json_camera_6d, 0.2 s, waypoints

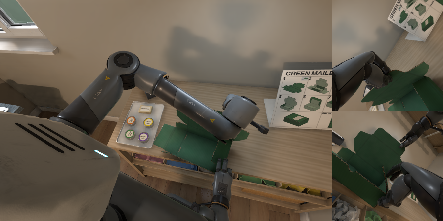R 237 261 745, 34 -10 93, 15 -98 -16, 67, tips 17 5 124, 27 89 125, 6 89 125, -13 40 67. L 247 19 677, -9 47 88, -45 77 -46, 0, tips 17 -39 123, 24 -51 124, 6 -52 124, -14 -43 56. Base. Camera 1649, -15 -56 -82
{"right": {"position": [0.237, 0.261, 0.745], "rotation": [-0.927, -0.197, 0.318, 0.153, -0.975, -0.158], "gripper": 0.067, "thumb": [0.017, 0.005, 0.124], "index": [0.027, 0.089, 0.125], "middle": [0.006, 0.089, 0.125], "ring": [-0.013, 0.040, 0.067]}, "left": {"position": [0.247, 0.019, 0.677], "rotation": [0.889, 0.435, -0.144, -0.450, 0.768, -0.456], "gripper": 0.000, "thumb": [0.017, -0.039, 0.123], "index": [0.024, -0.051, 0.124], "middle": [0.006, -0.052, 0.124], "ring": [-0.014, -0.043, 0.056]}, "base": [0.000, 0.000, 0.000]}

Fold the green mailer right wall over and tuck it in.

{"right": {"position": [0.238, 0.261, 0.745], "rotation": [-0.928, -0.198, 0.317, 0.156, -0.976, -0.151], "gripper": 0.067, "thumb": [0.016, 0.005, 0.124], "index": [0.027, 0.089, 0.125], "middle": [0.006, 0.089, 0.125], "ring": [-0.013, 0.040, 0.067]}, "left": {"position": [0.249, 0.021, 0.678], "rotation": [0.889, 0.435, -0.144, -0.449, 0.766, -0.459], "gripper": 0.000, "thumb": [0.024, -0.075, 0.103], "index": [0.022, -0.030, 0.112], "middle": [0.006, -0.035, 0.114], "ring": [-0.013, -0.043, 0.056]}, "base": [0.000, 0.000, 0.000]}
